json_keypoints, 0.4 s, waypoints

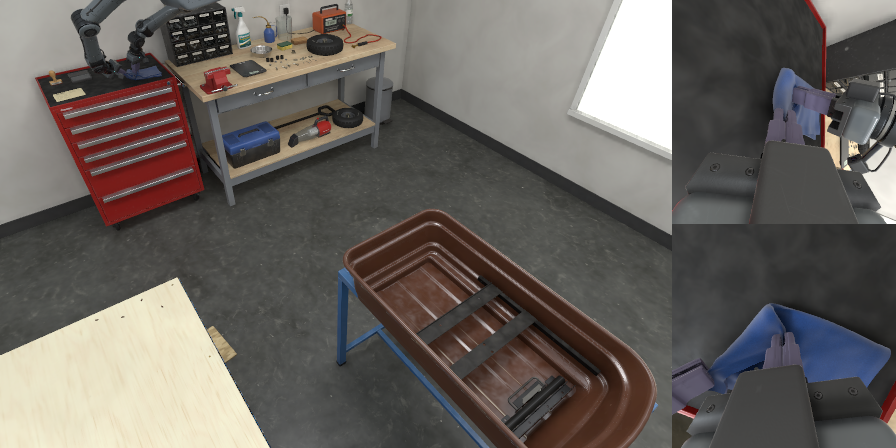R 580 58 990, 39 7 -92, 13 -99 -2, 5. L 555 155 1019, 34 -77 -54, -36 -64 68, 4. Base. Camera -1779 1496 2049, 40 -62 -68, -84 -55 0
{"right": {"points": [533.7, 50.2, 1100.2, 578.6, 70.8, 990.2, 582.0, 46.2, 989.7]}, "left": {"points": [514.5, 246.9, 1083.9, 550.9, 146.8, 1027.3, 559.6, 162.3, 1010.8]}, "base": [0.0, 0.0, 0.000]}

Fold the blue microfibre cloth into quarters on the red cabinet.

{"right": {"points": [535.2, 44.1, 1112.2, 580.4, 61.2, 1001.7, 583.4, 38.3, 1001.8]}, "left": {"points": [510.3, 240.0, 1092.8, 547.5, 141.4, 1034.7, 554.6, 154.1, 1021.0]}, "base": [-0.1, -0.2, 0.000]}
